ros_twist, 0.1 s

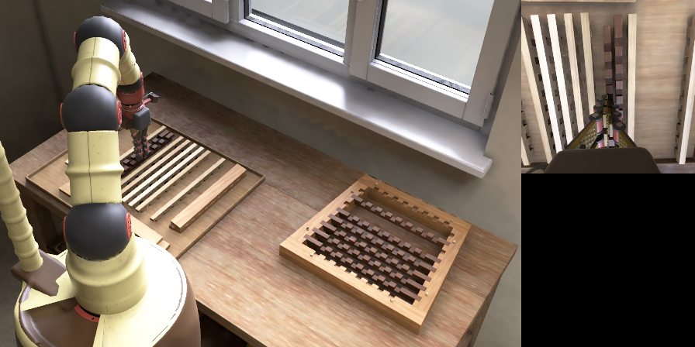R 543 435 45, 0 0 -100, 2 100 0, 0. Base. Camera -485 -761 1388, 59 43 -68, 58 -81 0

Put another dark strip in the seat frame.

twist: {linear: {x: 0.000, y: 0.000, z: 0.000}, angular: {x: 0.00, y: 0.00, z: 0.00}}
gripper: {position: 0.000}
cmd_vel: {linear: {x: 0.000, y: 0.000}, angular: {z: 0.00}}
